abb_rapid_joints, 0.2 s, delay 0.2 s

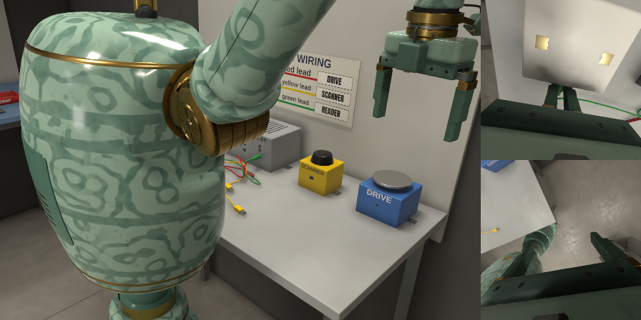R joints 16 137 0 123 164 -91 49, 307 -362 391, 0 0 -100, 0 -100 0, 110. L joints 60 69 -69 53 -118 87 147, 423 632 52, 0 0 -100, 17 -98 0, 12. Torso joints 386. Base. Camera -224 -687 584, 51 75 -42, 83 -56 1
T_ROB_R: MoveAbsJ [15.6,137.4,0.3,123.2,163.9,-90.9,49.4], vmax, fine, tool0;
T_ROB_R: g_MoveTo 110.0;
T_ROB_L: MoveAbsJ [59.6,68.7,-68.6,53.1,-118.1,87.4,147.0], vmax, fine, tool0;
T_ROB_L: g_MoveTo 11.6;
Set_torso [385.9];
Set_base [0.0,0.0,0.0];

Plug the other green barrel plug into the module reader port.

T_ROB_R: MoveAbsJ [15.2,137.5,0.5,123.0,163.9,-90.8,49.4], vmax, fine, tool0;
T_ROB_L: MoveAbsJ [60.5,67.1,-68.7,50.6,-118.7,87.6,145.9], vmax, fine, tool0;
T_ROB_L: g_MoveTo 0.0;
Set_base [0.1,0.0,0.0];
